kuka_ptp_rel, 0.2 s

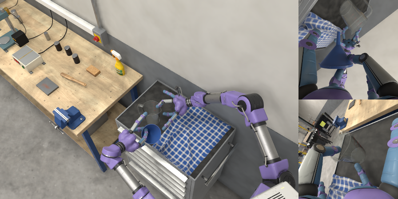R joints -56 145 77 -92 -47 63, 805 -408 120, 74 50 -44, -37 -24 -90, 70, tips 0 -45 179, 146 0 157, 0 45 179, -147 0 157. L joints 71 -14 33 -149 105 -12, 759 -174 242, -7 -94 -33, 100 -4 -9, 0, tips 0 8 178, 115 0 177, 0 -8 178, -116 0 176. Camera 166 390 1640, 40 -43 -81, -80 -60 -7

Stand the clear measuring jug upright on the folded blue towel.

R: PTP_REL {A1 -1.61, A2 0.66, A3 -0.90, A4 1.74, A5 -0.74, A6 -0.68}
R: GRIP(70.1)
L: PTP_REL {A1 -0.03, A2 0.00, A3 0.07, A4 -0.02, A5 0.02, A6 0.02}
L: GRIP(0.2)
